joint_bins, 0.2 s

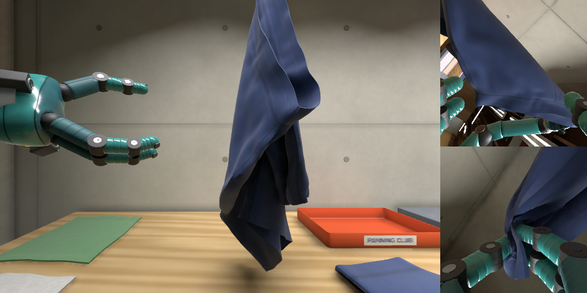R joints 102 62 -37 69 -49 71 21, 525 -108 652, 26 93 -26, -78 5 -62, 0, tips 0 -8 146, 12 9 148, -12 7 148. L joints 35 80 -29 131 -31 4 -31, 438 115 360, 52 -86 3, 47 31 82, 99, tips 0 59 146, 12 -57 147, -12 -57 147. Torso joints 485. Base. Head 0 0. Camera 198 0 314, 100 0 0, 0 -100 0

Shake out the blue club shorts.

129 134 123 141 118 114 144 0 128 128 128 128 128 128 128 128 128 124 126 130 130 132 123 132 201 128 128 128 128 128 128 128 128 128 128 128 128 128 128 128
